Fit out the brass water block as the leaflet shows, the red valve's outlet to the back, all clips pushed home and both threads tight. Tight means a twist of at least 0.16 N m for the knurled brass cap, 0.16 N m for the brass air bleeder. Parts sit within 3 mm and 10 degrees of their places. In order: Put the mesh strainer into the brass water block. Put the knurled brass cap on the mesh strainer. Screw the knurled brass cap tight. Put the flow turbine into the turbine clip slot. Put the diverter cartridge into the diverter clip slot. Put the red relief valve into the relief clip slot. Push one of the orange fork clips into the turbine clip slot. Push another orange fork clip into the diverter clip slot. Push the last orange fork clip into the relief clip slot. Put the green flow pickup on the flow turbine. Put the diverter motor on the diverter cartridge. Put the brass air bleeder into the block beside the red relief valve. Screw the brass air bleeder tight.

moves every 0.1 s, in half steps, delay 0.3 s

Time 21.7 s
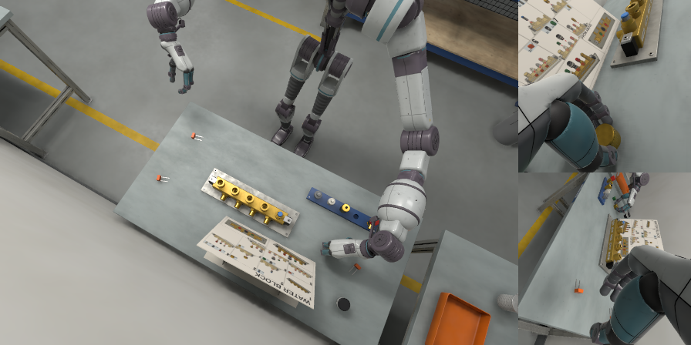C573 R420750424465586464571500430048t522524653i530592655m506592654e442725566 L582795261500600501599500515031t522469653i533417654m509417655e661747359

L500486500
L496470504500498500500
L479460511500492500500
L461460524500486500500
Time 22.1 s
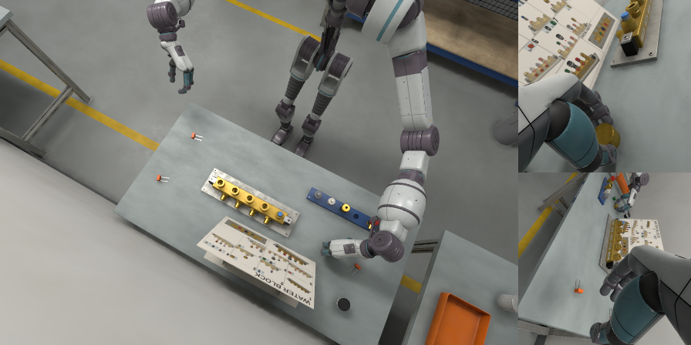C573 R420750424465586464571500430048t522524653i530592655m506592654e442725566 L582795261500600501599500515028t521467653i534418654m509418654e661747359

L440458535500480500500
L426458542500474500500
L417460548500472500500e481524513
L415464548500472500500
